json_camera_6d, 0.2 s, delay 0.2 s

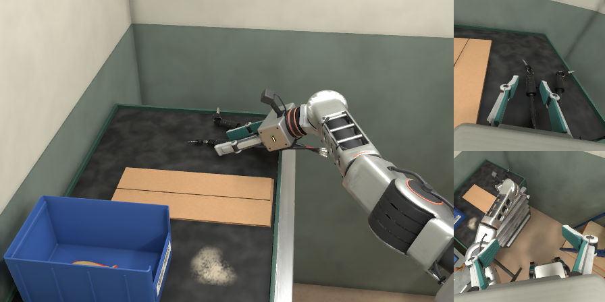R 434 -96 803, -31 39 87, 80 -39 46, 144. L 5 -23 1216, -77 21 60, 42 -54 73, 54. Camera 732, 0 -80 -60
{"right": {"position": [0.434, -0.096, 0.803], "rotation": [-0.519, -0.834, 0.187, 0.797, -0.393, 0.458], "gripper": 0.144}, "left": {"position": [0.005, -0.023, 1.216], "rotation": [-0.474, -0.815, -0.334, 0.419, -0.542, 0.729], "gripper": 0.054}}

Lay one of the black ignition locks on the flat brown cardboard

{"right": {"position": [0.435, -0.096, 0.802], "rotation": [-0.519, -0.834, 0.187, 0.797, -0.393, 0.459], "gripper": 0.144}, "left": {"position": [0.006, -0.019, 1.218], "rotation": [-0.473, -0.815, -0.334, 0.420, -0.542, 0.728], "gripper": 0.054}}
